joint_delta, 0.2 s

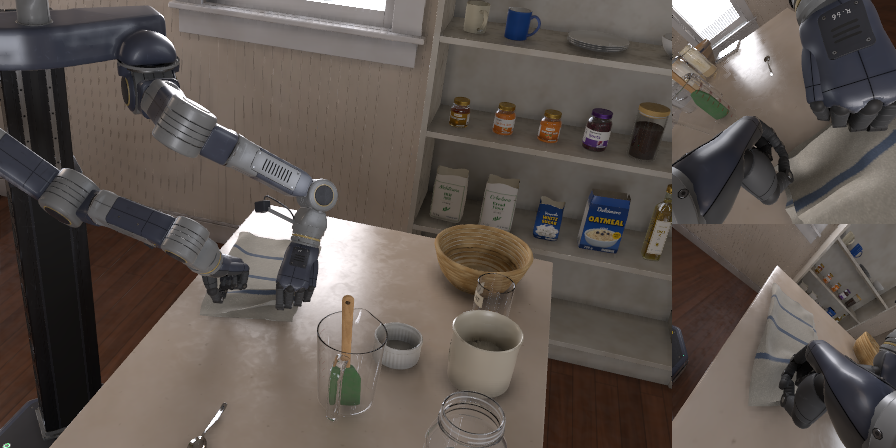R joints -52 62 40 35 6 -90 -96, 423 247 22, 3 8 -100, -58 81 5, 0, tips 12 43 102, 21 39 101, 7 45 63, -10 43 56, -22 41 51. L joints -1 94 122 78 -72 -79 -118, 495 347 25, -13 -6 -99, -80 60 7, 0, tips 18 -39 105, 20 -49 108, 7 -45 62, -10 -43 56, -22 -42 51. Torso joints 659. Camera 1602 -218 904, -75 46 -48, 48 87 7

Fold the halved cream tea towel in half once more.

R496503499506500493506501t508514491i502491492m500500500r500500500l501499501 L504514505503484501500500t501491496i503511492m500499499r499499498l500500499 T499
